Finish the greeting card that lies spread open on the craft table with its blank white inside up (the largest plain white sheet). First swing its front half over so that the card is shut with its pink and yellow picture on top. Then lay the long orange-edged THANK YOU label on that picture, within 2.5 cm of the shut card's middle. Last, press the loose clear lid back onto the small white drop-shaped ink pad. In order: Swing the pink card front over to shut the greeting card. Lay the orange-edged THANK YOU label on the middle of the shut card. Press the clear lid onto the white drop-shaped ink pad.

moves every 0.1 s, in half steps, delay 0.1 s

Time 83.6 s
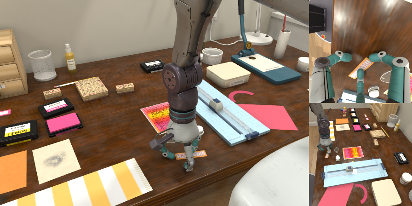C533 R518618361506599492477510597040t500473611i523513611m477513611e524506352

R512500499
R509500500
hold
Ri497498501
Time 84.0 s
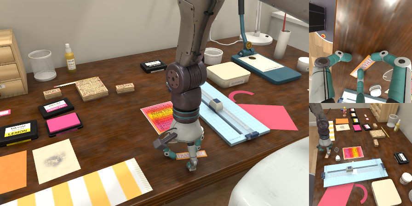C533 R520617361506600492477509597042t500473611i526515611m477513611e525505353

Ri496497500
Ri495497500
Ri494497500
hold
R506502501i493496499
R510502503
Ri492495499
R508500502i490495498
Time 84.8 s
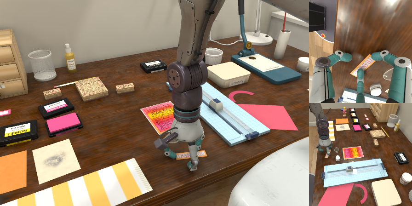C533 R520617361505600492476509597043t500473611i528516612m477513611e526505353

Ri489494497
R505498503i488493496
R504496502i487492496
R504496502i486492495
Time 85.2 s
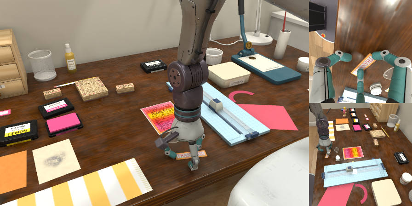C533 R521617361506600492476509597044t500473611i528516614m477513611e526504353

R504494500i485491494
R506490501500502500500i485491493
R507488499i484491492
R507490499i484491491
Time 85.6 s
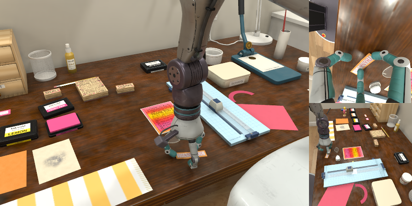C533 R520615361506599492476509597043t500473611i527516614m477513611e526504353

R509492500i484491491
R510492499i484491491
R510494499
R509496496i488493495
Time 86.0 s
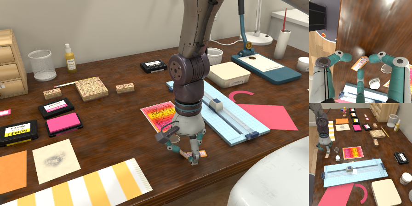C533 R521613362505600492476509597035t500473611i517510607m477513611e527501352

Ri505503504
R499496497i510506506
Ri510506506
hold
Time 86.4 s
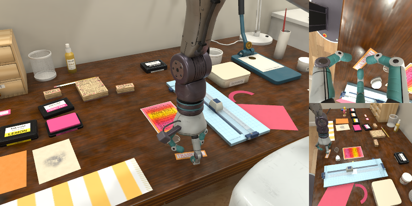C533 R522613361505599491477510597036t500473611i519511609m477513611e527501352

Ri503502501
R499500502500494500500t500501500i501500500m501500500
R492504502503482504500
R485506503504472505500t500503499i498499499m502499499
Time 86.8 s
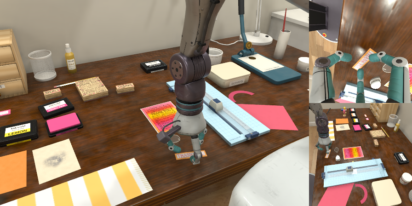C533 R521613362505599491474510596039t500474611i522513611m477513611e527501352

R482508504504470505500t500505498i495497498m505497498
R484506505504470505500t500501499i498499499m502499499
R484508505504468505500t500504499i495497498m506497498
R485508503504468505500t500499501i500500501m500500501
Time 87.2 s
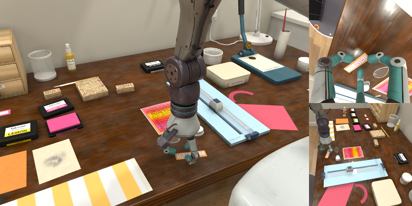C533 R517614363503600495455506589032t500477610i519511610m480511610e525502351

R483508502504470505500t500503499i495497498m505497498
R486508504504476505500t500499501i502501502m498501502
R494510503
R500512500
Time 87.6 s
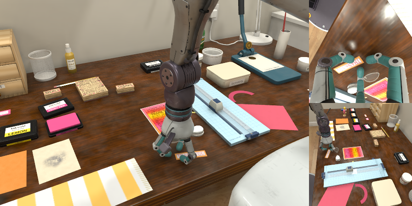C533 R514616364501600498438502579028t500478610i518510610m482510610e523504351

R503512499
R503510499
hold
hold
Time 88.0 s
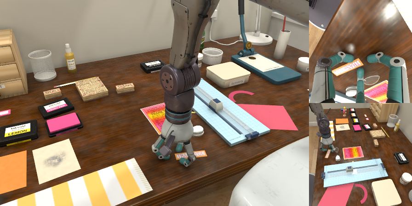C533 R514618364501600499438502579031t500478611i519511610m481511610e523506351

Rt500505500i492495501m504498501
hold
Ri496498501
Rt500503501i497498501m499500501
Rt500501498i497498498m504498498
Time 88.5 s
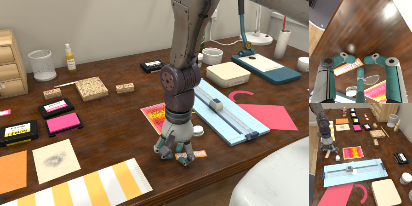C533 R514618364501600499438502579022t500481611i513508611m483510611e523506351

Rt500507495i490494493m511493493
Rt500512492i485491487m518489487
Rt500513491i486492487m519489486
Rt500515491i491495493m521488485
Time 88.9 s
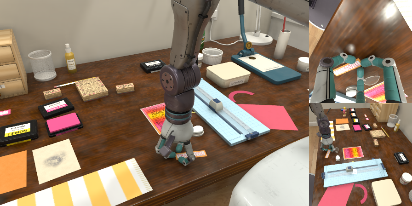C533 R514618364501600499438502579015t500482610i504502605m483510610e523506351

Ri497498501
Ri501500504m520488486
R501502498t500514491i502501504m519489486
R501502498500500500500t500512493i503502503m517490489
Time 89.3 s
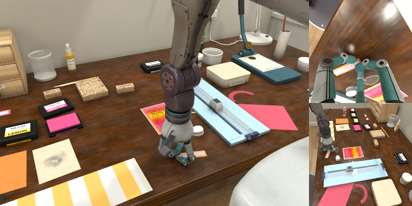C533 R514618364501600499438502579014t500482611i497498601m483510611e523506351

Rt500510494i504502503m515491491
Rt500509495i504502503m514492492
Rt500508495i504502503m513493493
Rt500507496i503502502m512493494
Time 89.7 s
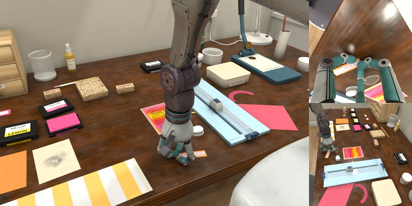C533 R514618364501600499438502578012t500482611i501500604m483510611e523506351

hold
Ri501500500m512493493
Rt500508495i499500499m513493493
Rt500509495i498499498m514492492
Rt500510494m515492491
R502502501
R504496502
R514462503
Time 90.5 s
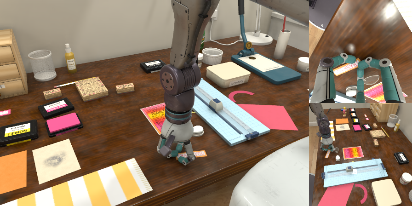C533 R514618364501600499438502578013t500482611i501501604m483510611e523506351

R527432505
R526440503t500508496m512493493
R513474500t500497504i510506507m497502505
hold
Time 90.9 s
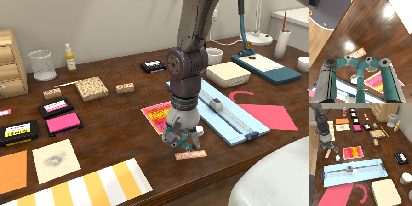C533 R517609365501600499438501579001t500490607i502501605m492504606e526497350

hold
hold
hold
hold
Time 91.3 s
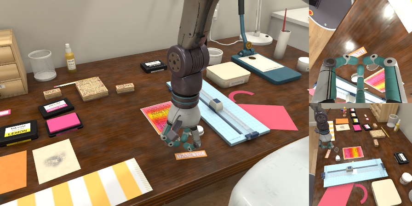C533 R517608365501600499438502579013t500487611i511506611m489506611e527497350

R503500499502516501500t500499500i501501500m499501500
R503502499504530502500t500498500i502501500m498501500
R501504498504540502500
R501504498502540501500i502501500m498501500
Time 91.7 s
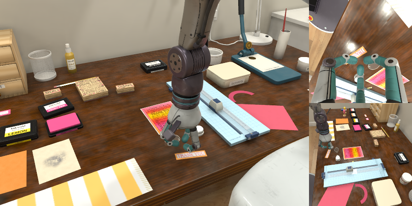C533 R518609365500600500449500586016t500485611i512507611m488507611e527497350

R501504498502540501500
R503504499500540500500t500498500
R503504499500540500500m499501500
R503502499500540500500i502501500m498501500
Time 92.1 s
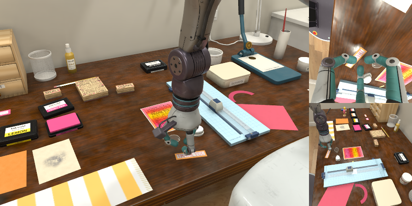C533 R517610365500600500475500597019t500484611i514508611m486508611e526498350

R503502499500540500500
R503504499500540500500t500498500
R501504498500538500500
R501504498502538501500i501501500m498501500
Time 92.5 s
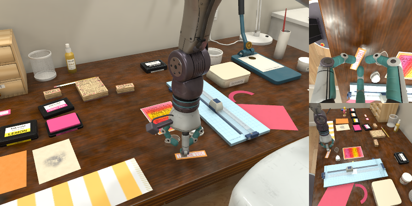C533 R517611365500600500503500600023t500482611i515509611m485509611e526498351

R501504498502540501500
R503504499500540500500t500498500i502501500m498501500
R503502499500540500500
R503502499500540500500i502501500m499501500
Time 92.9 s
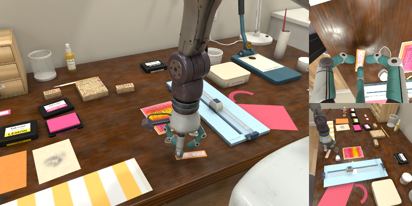C533 R517612365500600500530500595026t500480611i517510611m483510611e526499351

R503504499500540500500
R501504498500538500500t500498501i502501500m498501500
R501504498500538500500
R503502499500540500500t500498500m498501500
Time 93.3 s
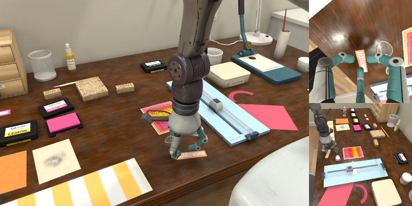C533 R517612364500600500555500584030t500479611i519511611m481511611e526500351

R503504499500540500500i501501500
R503504499500540500500t500498500i502501500m499501500
R501504498500538500500
R500502500502540501500t500498500m498501500
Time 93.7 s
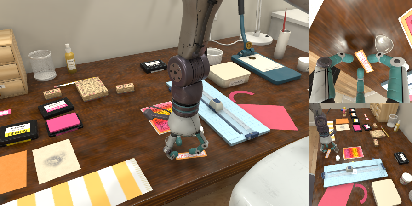C533 R517613364500600500576500565034t500477611i520512611m480512611e526501351

R500502500502540501500m499501500
R503502499500540500500t500498500i501501500m498501500
R503504499500538500500t500499500
R503504499500538500500t500498500i502501500
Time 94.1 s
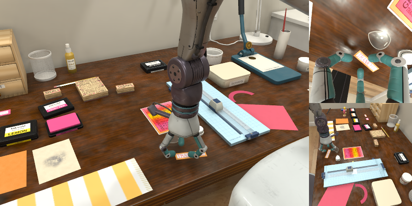C533 R517614364500600500591500542037t500475611i521512611m478513611e525501351

R503504499500540500500t500499500
R503504499500538500500
R501508498500524500500
R501510498
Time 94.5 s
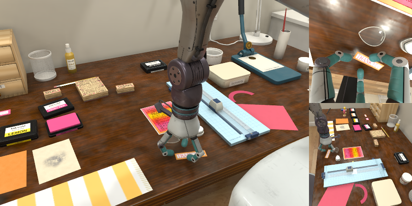C533 R517615364500600500599500517039t500473611i523513611m477513611e525502352

hold
R503502499
hold
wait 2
R502504501
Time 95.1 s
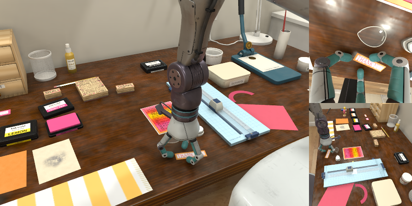C533 R517617364500600500599500516040t500473611i523513611m477513611e525504352

R502508501
R503510499
R505506498
R509504500
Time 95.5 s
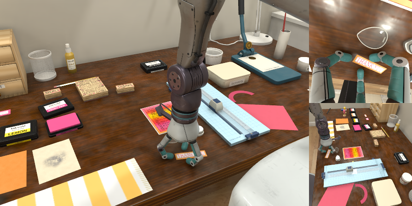C533 R517618364500600500599500516039t500473611i523513611m478513611e525505352

R513502500m499501500
R515502501
R515502501m498501501
R512500502
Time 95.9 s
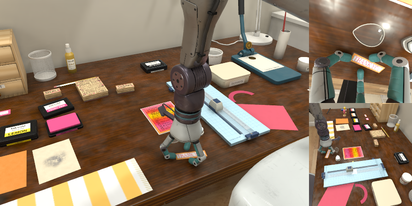C533 R519618364500600500599500516039t500473611i522513610m478513610e526505353

Ri501501501
R506500501
Rt500500501i498499500m501499500
Rt500504499i493496497m507496497
R504502500t500508496i488493493m512493493
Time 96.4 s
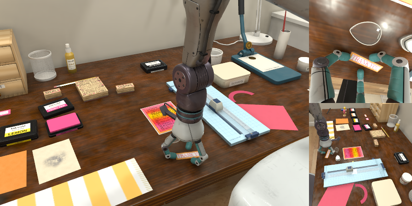C533 R520618365500600500599500516041t500470612i522513611m477513611e527505353

Rt500510496i488493493m512493493
Rt500503500i506504503m494503503
R509498500t500503500
R509496500t500503500
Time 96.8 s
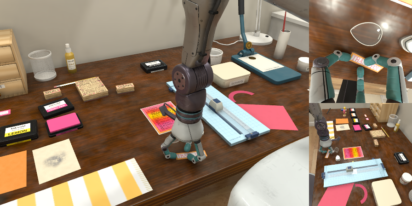C533 R520618365500600500599500516031t500471611i516509608m484509608e527505353

R506496501t500505499
R504494500
R504490500t500507498
Rt500508497
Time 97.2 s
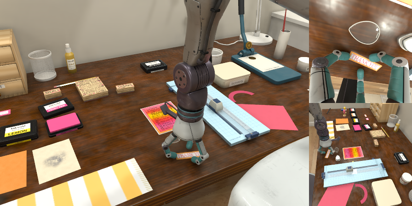C533 R521617365500600500599500516042t500469613i523513611m477513611e527504353

R506494501t500509496
Rt500509496
Rt500510496
hold
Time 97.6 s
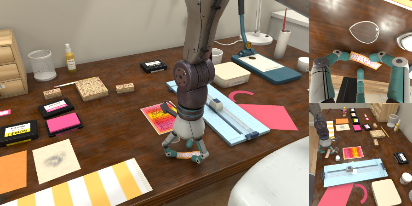C533 R520616365500600500599500516042t500470613i523513611m477513611e527503353

Rt500511495
R507496499t500512495
R509492500t500512494
R511490501t500513494
R513490500
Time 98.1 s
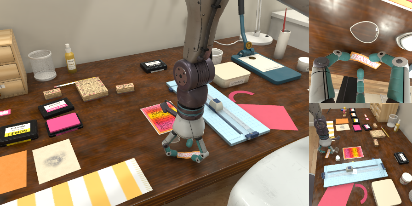C533 R520615365500600500599500516042t500470612i523513611m477513611e528502353

Rt500512495
Rt500511496
hold
Rt500500503
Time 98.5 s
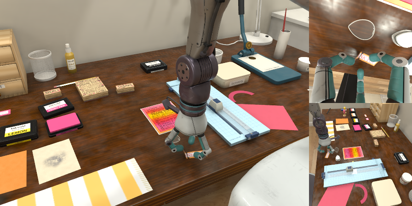C533 R522613365500600500599500516034t500482604i523513611m477513611e529501353

Rt500496505
Rt500493507i497498499m503498499
R498504499t500491507i498499500m501499500
R496504500t500493507i498499499m502499499
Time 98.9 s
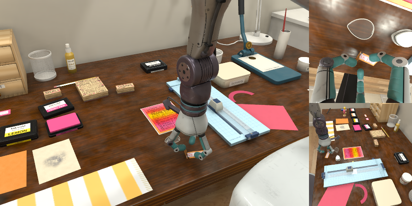C533 R522613365500600500599500516032t500484604i523513611m478513611e529501353

R496506500t500499505i494497497m506497497
R497506501t500506501i489494494m511494494
R498504499t500505500i495497498m505497498
R500502500t500502501i501501501m499500501
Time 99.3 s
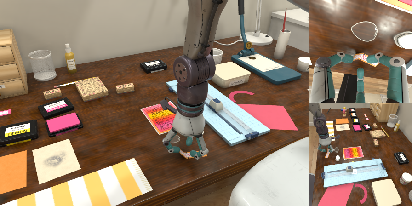C533 R520614365500600500599500516027t500477609i516509608m484509608e527501352

hold
hold
R509502500
R515502501
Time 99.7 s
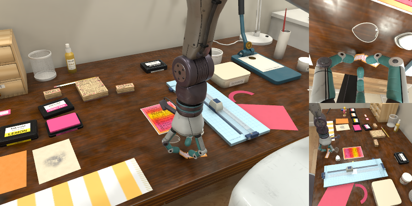C533 R520614365500600500599500516027t500478610i517510609m483510609e527501352

R521502502t500503499
R523504503
R525508504
R525510504
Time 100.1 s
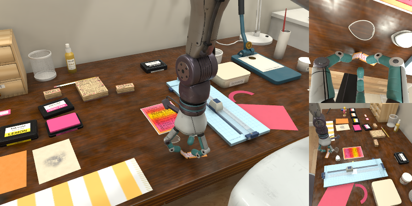C533 R522613365500600500599500516030t500475609i517510609m483510609e529500353

R520512504t500503503i498499499m502499499
R512510502t500500505i497498499m503498499
Rt500503501i496497499m504498499
Rt500498502i502501503m498501503
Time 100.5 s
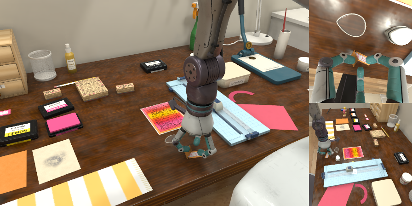C533 R526615366500600500599500516023t500481609i516509609m484509609e531501355

Ri503502503
hold
hold
R498500499t500502499i498499499m502499499
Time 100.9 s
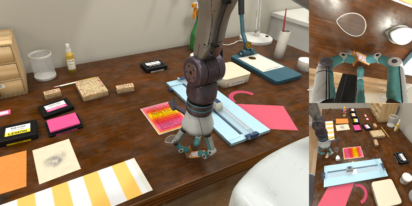C533 R526614366500600500599500516026t500480611i517510611m483510611e531501355

R495502497t500505498i494497497m506496497
R494504499t500509496i489493493m511493493
R494504499t500509496i489494493m511494493
R494502499t500510495i488493492m512493492
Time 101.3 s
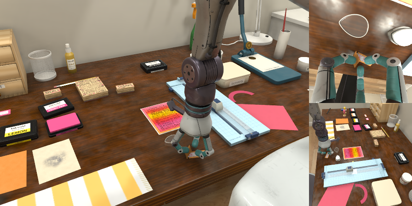C533 R524615366500600500599500516015t500485609i512507608m488507608e530502354

R495502497t500507497i493496496m507496496
R495502497t500508496i493496496m508496495
R495502497i493496496
Rt500509496i490494494m510494493
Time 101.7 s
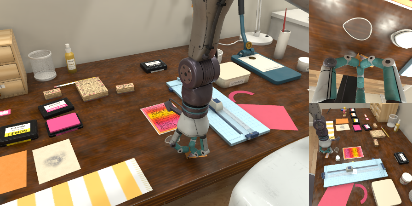C533 R523615365500600500599500516002t500490607i506503605m494503605e529502354

R501504498t500509496m510494493
Rt500509496
Ri489494493m511494492
Ri489494492
Rt500509495m511494491
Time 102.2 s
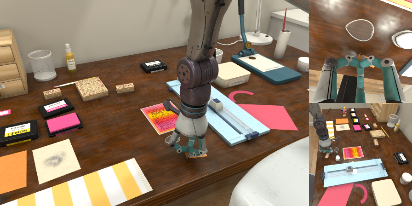C533 R522615365500600500599500516001t500491607i505503607m495503607e529502353

hold
R503504499
R503500499
R503496499
R504494497
R505492498t500511494i488493490m512493489
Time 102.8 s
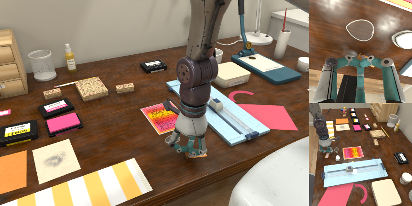C533 R522614365500600500599500516000t500491608i505503607m495503608e529502353

R505490498t500512493m513493489
R505490498i487493489
R505488498t500513490i486492488m514492487
hold
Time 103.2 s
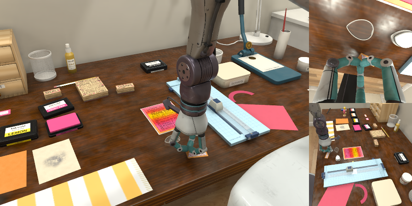C533 R522613365500600500599500516000t500492610i505503608m495503609e529500353

R502496501
Rt500513490
Ri486492487
hold
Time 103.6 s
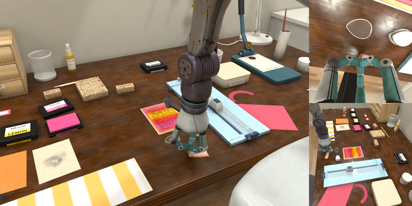C533 R522612365500600500599500516000t500492610i505503609m495503609e529499353

R503498499
R503492499
R504486500
R506478501
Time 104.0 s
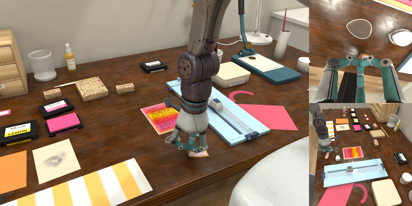C533 R522612365500600500599500516000t500492611i505503609m495503609e529499353

R508472502500498500500
R507462504500494500500
R506456506500490500500
R505448512500486500500
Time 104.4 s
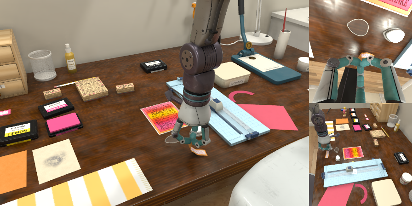C533 R523606366500600500598500517000t500492611i505503609m495503609e531494351

R504448518500484500500
R499454527500482500500
R496464529500482500500
R496480520500486500500
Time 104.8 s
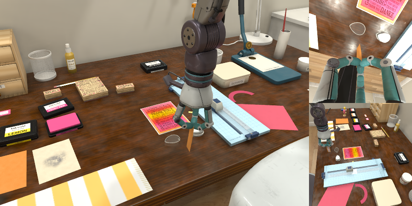C533 R524597369500600500596500528000t500492611i505503609m495503609e534487349

hold
hold
hold
R491496534502498501500
